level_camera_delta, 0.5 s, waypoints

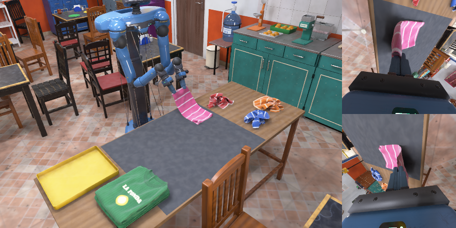R -11 1010 1814, 50 80 -34, -52 59 62, 2. L 72 1009 1884, 24 80 -55, 52 -59 -62, 6. Base. Camera 1981, -2 56 83, 100 3 0

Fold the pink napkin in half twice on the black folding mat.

R500500500500500500498 L500500500500500500494 B500500500
